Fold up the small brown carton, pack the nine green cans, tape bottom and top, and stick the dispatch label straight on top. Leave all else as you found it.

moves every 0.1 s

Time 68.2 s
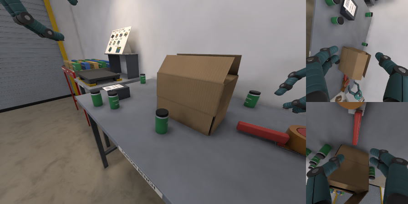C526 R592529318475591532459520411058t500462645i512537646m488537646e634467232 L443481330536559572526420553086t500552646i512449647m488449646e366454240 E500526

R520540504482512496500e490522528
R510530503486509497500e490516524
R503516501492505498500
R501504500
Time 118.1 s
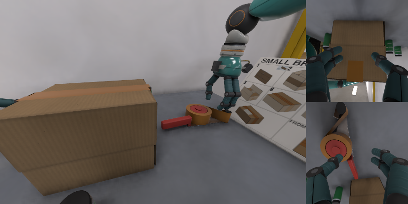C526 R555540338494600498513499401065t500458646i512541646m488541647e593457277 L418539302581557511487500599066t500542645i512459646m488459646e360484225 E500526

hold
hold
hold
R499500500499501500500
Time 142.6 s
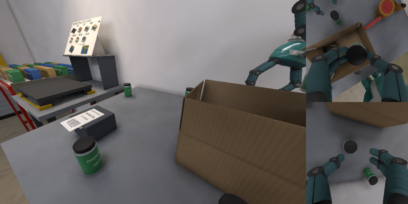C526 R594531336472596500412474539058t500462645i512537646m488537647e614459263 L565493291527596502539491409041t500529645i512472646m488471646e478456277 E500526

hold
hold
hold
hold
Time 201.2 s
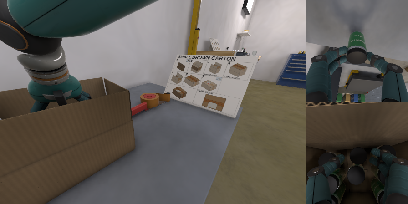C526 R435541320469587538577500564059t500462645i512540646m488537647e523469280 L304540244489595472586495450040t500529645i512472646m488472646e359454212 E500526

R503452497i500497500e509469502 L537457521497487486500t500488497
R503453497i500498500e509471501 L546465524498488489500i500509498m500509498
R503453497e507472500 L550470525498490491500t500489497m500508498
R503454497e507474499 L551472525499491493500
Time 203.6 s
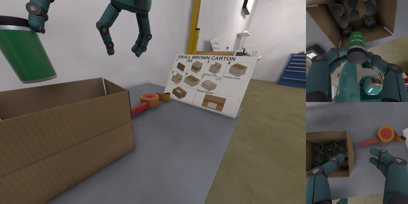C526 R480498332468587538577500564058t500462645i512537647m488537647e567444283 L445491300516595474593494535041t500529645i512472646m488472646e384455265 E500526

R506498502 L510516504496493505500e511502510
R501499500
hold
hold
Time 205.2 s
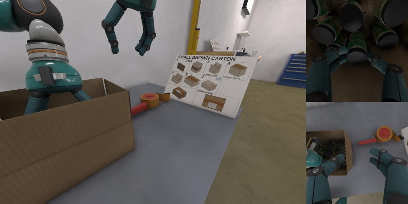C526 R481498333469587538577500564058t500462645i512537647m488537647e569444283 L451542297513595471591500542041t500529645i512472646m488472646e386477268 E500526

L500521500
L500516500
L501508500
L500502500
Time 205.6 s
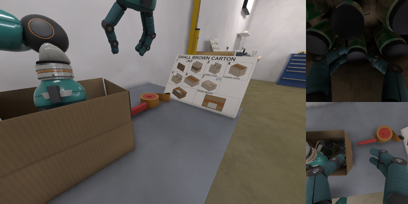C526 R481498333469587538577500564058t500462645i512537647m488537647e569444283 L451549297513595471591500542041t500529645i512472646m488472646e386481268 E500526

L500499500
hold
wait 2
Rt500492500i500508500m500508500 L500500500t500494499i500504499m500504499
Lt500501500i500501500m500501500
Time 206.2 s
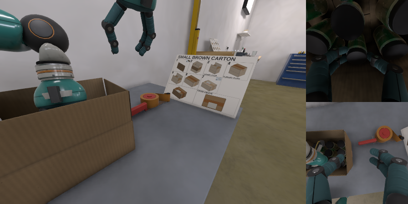C526 R481498333469587538577500564060t500461646i512538647m488538647e569444283 L451549297513595472591500542041t500530645i512472646m488472646e386481268 E500526

Lt500501500i500498500m500498500
Lt500502500i500497500m500497500
Lt500503500i500496500m500496500
Lt500506500i500493500m500493500
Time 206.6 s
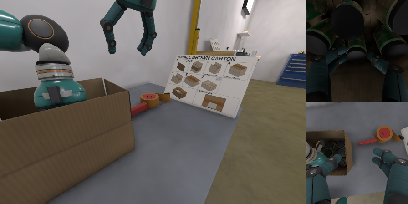C526 R481498333469587538577500564073t500454645i512544647m488544647e569444283 L451549297513595472591500542047t500532645i512469647m488469646e386481268 E500526

hold
Lt500504500m500496500
hold
hold
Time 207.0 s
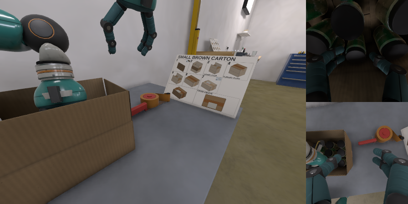C526 R481498333469587538577500564073t500454645i512545647m488545647e569444283 L451549297513595472591500542057t500538645i512463647m488464646e386481268 E500526

L500493500e499493500
L500480500m500498500e498486500
L500471500m500499500
L500469500
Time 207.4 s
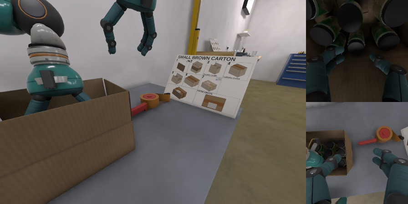C526 R481498333469587538577500564073t500454645i512545647m488545647e569444283 L451542297513595472591500542058t500538645i512463647m488463646e386477268 E500526

L494471507
L484475519
L477479528
L475482530
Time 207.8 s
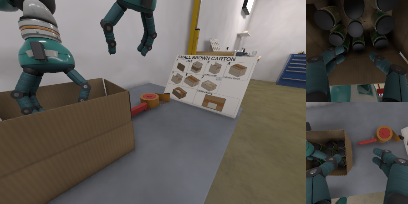C526 R481498333469587538577500564073t500454645i512545647m488545647e569444283 L445530304514595472591500542058t500538645i512463647m488463646e385471268 E500526

L475484531
L475487531
L478492527
L483497520
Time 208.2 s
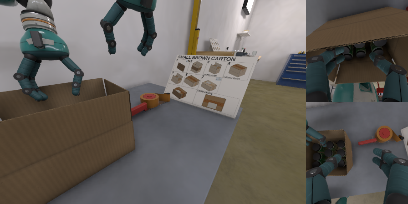C526 R481498333469587538577500564073t500454645i512545647m488545647e569444283 L434525318514595471591499542058t500538645i512463647m488463646e388469270 E500526

L495500506
L512500487
L525500471
R500500500 L532500461
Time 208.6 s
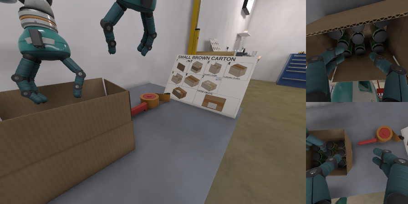C526 R481498333469587538577500564073t500454645i512545647m488545647e569444283 L440525311513595472591500542058t500538645i512463647m488463646e387469269 E500526

L536500457
L537499457
L532499463
L523500473e501497501
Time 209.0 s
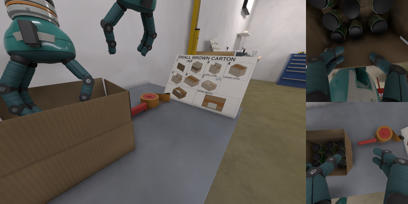C526 R481498333469587538577500564073t500454645i512545647m488545647e569444283 L453525295513595472591500542058t500538645i512463647m488463646e385469268 E500526

L511497488
L499492502499500499500
L491481510
L488467513t500502500
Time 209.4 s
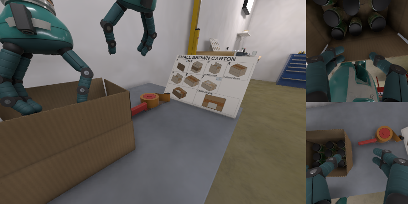C526 R481498333469587538577500564073t500454645i512545647m488545647e569444283 L453519295514595472591500542057t500538645i512463647m488463646e385466268 E500526

L491468511
L496484506t500501500
L499497502
hold
hold
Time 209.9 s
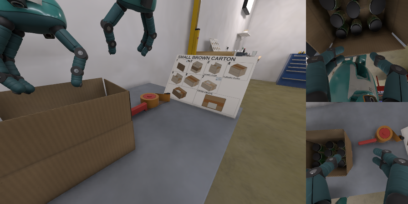C526 R481498333469587538577500564073t500454645i512545647m488545647e569444283 L452512297514595471591500542059t500539645i512463647m488463646e386463268 E500526

Rt500494500i500506500m500506500 L489484506507503495500t500508500i500491500m500491500
L476471512513506490500t500517500i500483500m500483500
Rt500495500 L464478518515507489500t500525500i500476500m500477500
L457493523514507489500t500527500i500474500m500478501
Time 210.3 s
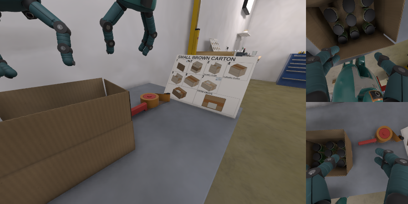C526 R481498333468587538577500564083t500449646i512550647m488550647e569444283 L443504302523596485592483534089t500554646i512448647m488448647e377460259 E500526

L454496526515507489500t500520500i500482500m500482500
Ri500501500m500501500 L455493525516507489500t500510500i500490500m500490500
L463491520514506490500t500504500i500494499m500492499
L473491514511505492500t500503499
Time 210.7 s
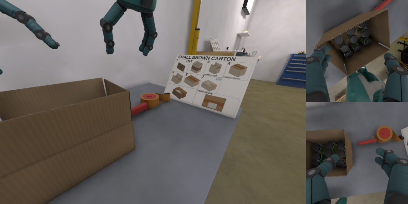C526 R481498333469587538577500564085t500449646i512551647m488551647e569444283 L425501313538592503590462519126t500574646i512429647m488429647e368460247 E500526

L485495508506503496500t500502500
hold
Li500499500
hold
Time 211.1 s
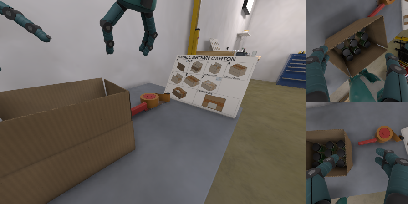C526 R481498333469587538577500564085t500448646i512551647m488551647e569444283 L421500315542591506589458514126t500576646i512426646m488426646e367460244 E500526

hold
hold
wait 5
B500499502
B502495506
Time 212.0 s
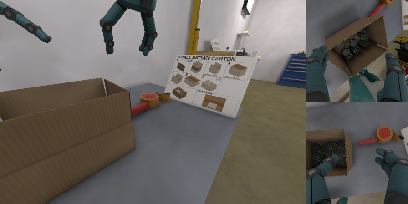C526 R481498333469587538577500564085t500448646i512551647m488551647e569444283 L421500315542591506589458514126t500576646i512426646m488426646e367460244 E500526

B504490513
B505485520
B507481526
B509477532
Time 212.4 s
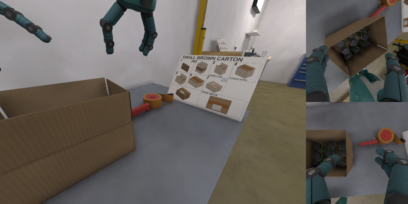C526 R481498333469587538577500564085t500448646i512551647m488551647e569444283 L421500315542591506589458514126t500576646i512426646m488426646e367460244 E500526

B510473537
B511470541
B513467544
B514465547
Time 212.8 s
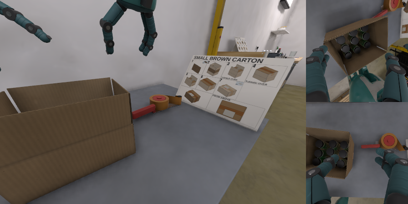C526 R481498333469587538577500564085t500448646i512551647m488551647e570444285 L421500315542591506589458514126t500576646i512426646m488426646e368460243 E500526

B514464549
B514464549
B514465548
B514466547
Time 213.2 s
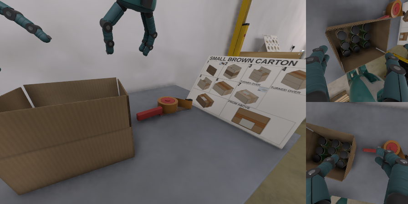C526 R481498333469587538577500564085t500448646i512551647m488551647e569444285 L421500315542591507589458515126t500576646i512426646m488426646e368460243 E500526

B513467546
B512469542
B510472538
B509476533
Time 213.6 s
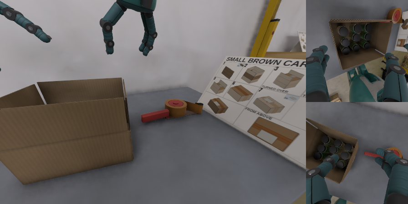C526 R481498333469587538577500564085t500448646i512551647m488551647e569444284 L421500315542591506589458515126t500576646i512426646m488426646e368460243 E500526

B508480528
L499500500 B506484521
B504489515
B502494508
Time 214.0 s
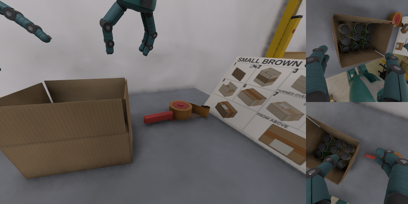C526 R481498333469587538577500564085t500448646i512551647m488551647e569444282 L421500315542591506589458515126t500576646i512426646m488426646e367460244 E500526

hold
hold
hold
hold
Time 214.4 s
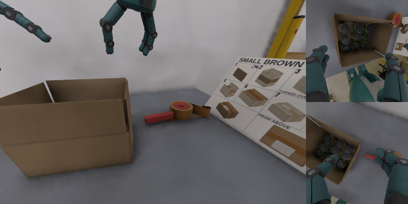C526 R481498333469587538577500564085t500448646i512551647m488551647e569444283 L421500315542591506589458515126t500576646i512426646m488426646e367460244 E500526

hold
R500500499505495499500 L500501500
R500500499510488497500
R501501499515483495500 L500502500
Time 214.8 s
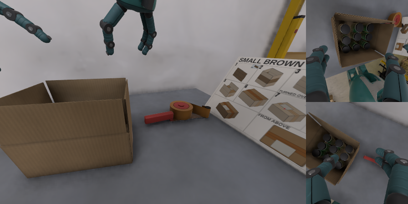C526 R481498332467585541573496568085t500448646i512551647m488551647e571444282 L421500315542591506589458515126t500576646i512426646m488426646e367460244 E500526

R502502499519479494500 L500503501
R502502498521477494500 L500503501
R503501498521477494500e517500496 L499503501
R503502498521476494500 L499503500
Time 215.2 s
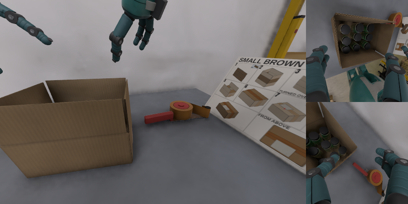C526 R482498332459573554544464582085t500448646i512551647m488551647e577444281 L421501316542591506589458515126t500576646i512426646m488426646e367461245 E500526

R502502498520476494500 L500503500
R503503499520477493500 L500502501
R503503499520477493500e516504495 L500503501
R504503499520477494500
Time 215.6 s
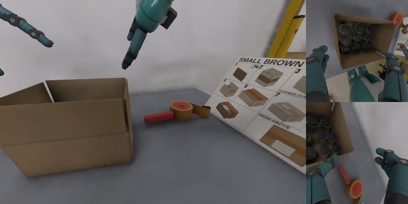C526 R483499332448563558513439578085t500448646i512551647m488551647e585446279 L421502316542591506589458515126t500576646i512426646m488426646e367461245 E500526

R504504499520476494500 L500502500
R504505499520476493500 L500504500
R504504499521477493500e512501495 L499504501
R504505499521477493500 L499503501
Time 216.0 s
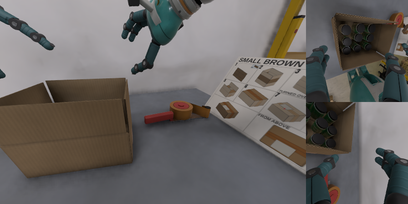C526 R484501331432550553477416550085t500448646i512551647m488551647e591448277 L421504316542591506589458514126t500576646i512426646m488426646e367462245 E500526

R505506499520477493500 L499502501
R505506500520477493500 L500502500
R505506500520477493500 L500503500
R505507500520477493500 L500503501
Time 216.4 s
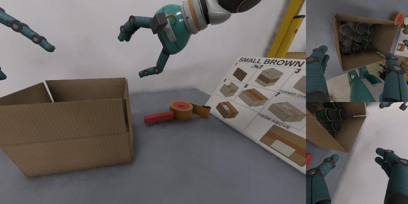C526 R486503330421544543458410515085t500448646i512551647m488551647e594449275 L421505316542591506589458514126t500576646i512426646m488426646e367462245 E500526

R504507500521477493500 L500503501
R504508500521477493500 L500503501
R504509499520477493500 L500503500
R503509499520477493500 L499503500
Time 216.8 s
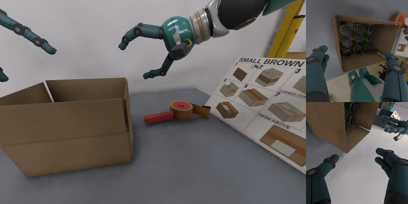C526 R488506330414542528451418471085t500448646i512551647m488551647e594450276 L420506317542591506589458515126t500576646i512426646m488426646e367463245 E500526

R503509500521477493500 L499503500
R503509500521478493500 L500503501
R503510500521478493500 L500503501
R502511500521477493500
